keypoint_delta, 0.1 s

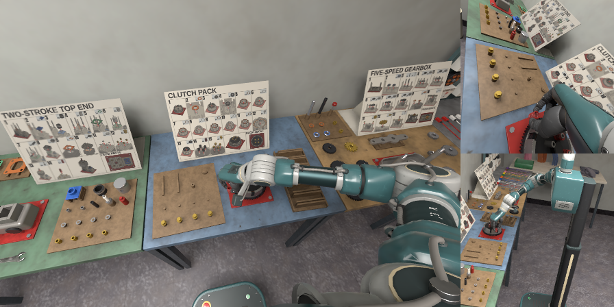R -5 638 323, 0 100 1, -83 0 56, 4, tips 15 32 124, 16 60 126, 7 44 68, -10 41 60, -22 41 54. Base. Head -11 53. Camera 1528, 0 80 60, 100 0 0

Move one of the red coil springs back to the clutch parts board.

R471526482495501503503501498t501506498i501494498m500500501r500500500l500500500 B500500500
